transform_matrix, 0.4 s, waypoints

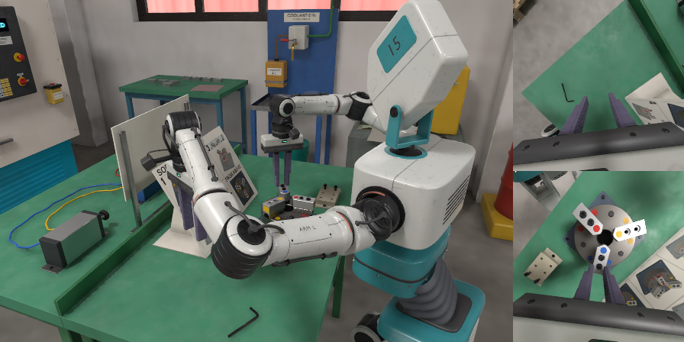R 454 12 135, -1 0 -100, 56 83 0, 23. L 380 440 199, 0 0 -100, 99 -16 0, 50. Base. Camera -234 885 697, 61 -67 -42, -74 -67 -2
right matrix: -0.828 0.561 -0.007 0.454 0.561 0.828 0.001 0.012 0.006 -0.003 -1.000 0.135; gripper: 0.023
left matrix: 0.160 0.987 0.001 0.380 0.987 -0.160 -0.001 0.440 -0.001 0.001 -1.000 0.199; gripper: 0.050
base: 0.000 0.000 0.000

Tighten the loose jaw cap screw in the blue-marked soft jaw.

right matrix: -0.971 -0.239 0.000 0.455 -0.239 0.971 -0.002 0.019 0.001 -0.002 -1.000 0.135
left matrix: 0.160 0.987 0.002 0.380 0.987 -0.160 0.001 0.440 0.001 0.002 -1.000 0.198
